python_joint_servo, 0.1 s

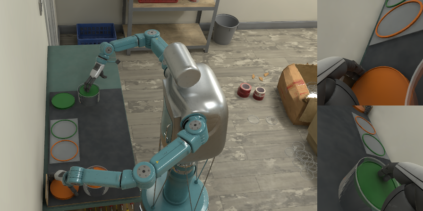R joints 47 82 -42 103 103 -55 -33, 470 -385 75, 1 2 -100, 71 70 2, 96, tips 15 -34 108, 21 128 109, 4 128 110. L joints 81 35 -76 53 97 -52 -36, 667 246 16, 1 -1 -100, -71 71 -1, 96, tips 16 28 114, 21 -116 118, 4 -116 119. Torso joints 269. Base. Camera 567 1256 1515, -20 -69 -69, -98 19 10
right.servo_j([0.823, 1.423, -0.732, 1.799, 1.797, -0.954, -0.572])
right.gripper.move(0.096)
right.move_thumb(0.015, -0.034, 0.108)
right.move_index(0.021, 0.128, 0.109)
right.move_middle(0.004, 0.128, 0.110)
left.servo_j([1.422, 0.602, -1.326, 0.925, 1.700, -0.907, -0.624])
left.gripper.move(0.096)
left.move_thumb(0.016, 0.028, 0.114)
left.move_index(0.021, -0.116, 0.118)
left.move_middle(0.004, -0.116, 0.119)
torso.move(0.269)
base.move(0.000, 0.000, 0.000)

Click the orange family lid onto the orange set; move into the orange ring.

right.servo_j([0.827, 1.404, -0.734, 1.776, 1.788, -0.964, -0.580])
right.move_middle(0.004, 0.127, 0.111)
left.servo_j([1.424, 0.596, -1.328, 0.914, 1.700, -0.913, -0.627])
left.move_thumb(0.016, 0.008, 0.122)
left.move_index(0.021, -0.099, 0.124)
left.move_middle(0.004, -0.107, 0.121)
